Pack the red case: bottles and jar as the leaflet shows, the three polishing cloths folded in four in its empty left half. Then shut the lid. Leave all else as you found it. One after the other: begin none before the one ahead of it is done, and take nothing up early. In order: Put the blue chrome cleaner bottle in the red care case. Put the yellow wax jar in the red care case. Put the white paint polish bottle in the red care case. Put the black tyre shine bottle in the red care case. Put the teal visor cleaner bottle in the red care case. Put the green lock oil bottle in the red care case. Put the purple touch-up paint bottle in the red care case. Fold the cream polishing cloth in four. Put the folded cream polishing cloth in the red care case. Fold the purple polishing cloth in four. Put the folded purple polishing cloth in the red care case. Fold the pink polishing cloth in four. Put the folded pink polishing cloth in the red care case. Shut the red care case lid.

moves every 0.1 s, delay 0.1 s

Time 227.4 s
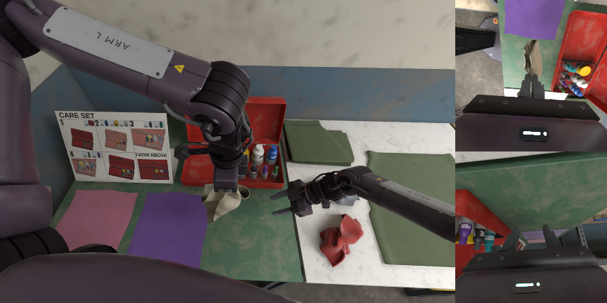C551 R541672324429571502497500400050e609577262 L500613311500600500503500600003e430517318 E517552

L510504467
L509504468
L508504468
L508503468e524499501
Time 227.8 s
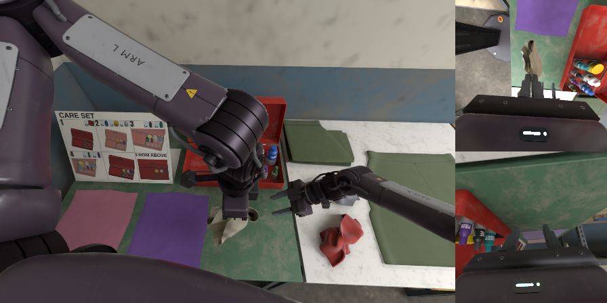C551 R540672324429571502497500400050e609577263 L504615297500600500503500600003e439517320 E517552

L508503469
L507503475
L505502481
L502501490
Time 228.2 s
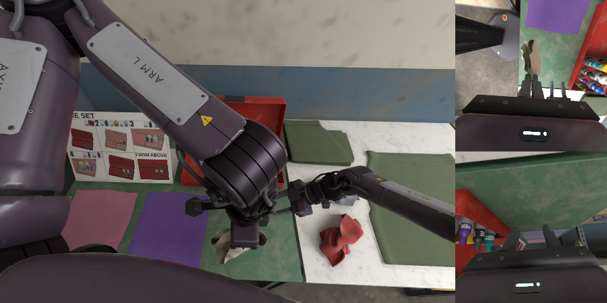C551 R540672324429571502497500400050e609577263 L507617286500600500503500600003e450517321 E517552

L499502497
L498506502
L499511504
L499517507
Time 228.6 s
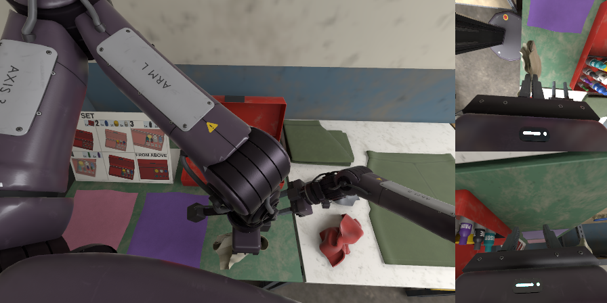C551 R541672324429571502497500400050e609577263 L508619284500600500503500600003e452518321 E517552

L499522510
L500523514
L500522516
L500520518
